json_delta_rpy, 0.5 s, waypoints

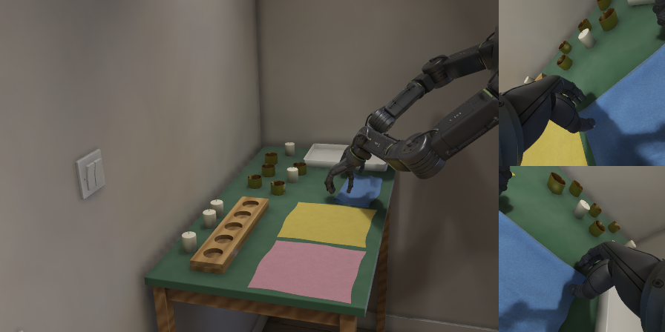R 540 -210 35, -4 1 -100, 100 -6 -4, 36, tips 13 15 104, 17 64 105, 3 64 106, -11 65 102, -24 66 91. L 551 -20 36, -4 1 -100, -100 6 4, 37, tips 13 -14 104, 17 -64 105, 3 -64 105, -11 -64 102, -23 -66 92. Base. Camera 264 1646 749, 32 -88 -35, -95 -32 -5

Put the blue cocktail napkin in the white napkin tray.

{"right": {"position": {"x": 1.7, "y": 7.4, "z": -23.1}, "rotation": {"roll": -0.2, "pitch": -0.4, "yaw": 0.0}, "thumb": {"thumb_x": 0.1, "thumb_y": -0.2, "thumb_z": 0.0}, "index": {"index_x": 0.0, "index_y": 0.1, "index_z": 0.0}, "middle": {"middle_x": 0.0, "middle_y": -0.7, "middle_z": -0.7}, "ring": {"ring_x": 0.0, "ring_y": 0.1, "ring_z": 0.0}, "little": {"little_x": 0.1, "little_y": 0.2, "little_z": 0.0}}, "left": {"position": {"x": 0.7, "y": 4.6, "z": -24.0}, "rotation": {"roll": -0.6, "pitch": -0.2, "yaw": 0.0}, "thumb": {"thumb_x": 0.5, "thumb_y": 0.3, "thumb_z": -0.3}, "index": {"index_x": 0.0, "index_y": -0.1, "index_z": 0.0}, "middle": {"middle_x": 0.0, "middle_y": -0.7, "middle_z": -0.5}, "ring": {"ring_x": 0.0, "ring_y": -0.1, "ring_z": 0.0}, "little": {"little_x": 0.1, "little_y": -0.2, "little_z": 0.0}}, "base": {"forward": 0.1, "left": 0.0, "turn_left": 0.0}}
